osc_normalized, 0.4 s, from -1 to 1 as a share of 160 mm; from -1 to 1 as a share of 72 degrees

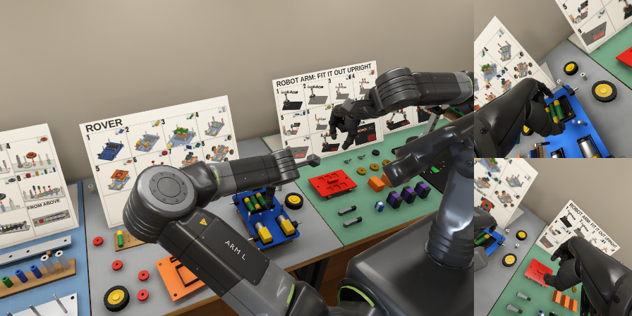R 424 -131 243, 0 0 -100, 99 -11 0, 18, tips 15 24 124, 15 70 125, 7 43 74, -10 40 66, -21 39 59. L 477 66 87, 1 -1 -100, -99 12 -1, 40, tips 15 -9 124, 15 -84 125, 6 -44 74, -10 -40 66, -21 -40 59. Base. Camera -50 439 758, 67 -37 -64, -48 -88 0

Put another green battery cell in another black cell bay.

[0.000, 0.000, 0.000, 0.000, 0.000, 0.000, 0.61, 0.000, 0.000, 0.000, 0.000, 0.000, 0.000, 0.000, 0.000, 0.000, 0.000, 0.000, 0.000, 0.000, 0.000, 0.000, -0.001, -0.004, 0.020, 0.003, 0.002, 0.001, 0.18, -0.001, -0.010, 0.000, 0.000, 0.010, 0.000, 0.000, 0.000, 0.000, 0.000, 0.000, 0.000, 0.000, 0.000, 0.000, 0.000, 0.000, 0.000]
